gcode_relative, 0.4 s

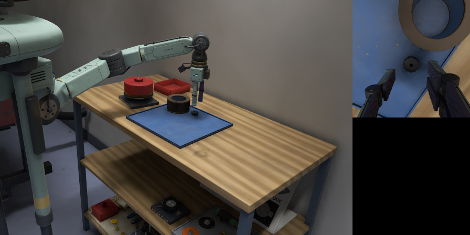R 785 -295 83, 0 0 -100, 96 27 0, 48. Base. Camera -409 -930 607, 78 47 -41, 54 -84 5

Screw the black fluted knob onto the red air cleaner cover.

G91 G1 X-1.5 Y-1.0 Z-40.7 A0.0 B0.0 C0.0 S46.8
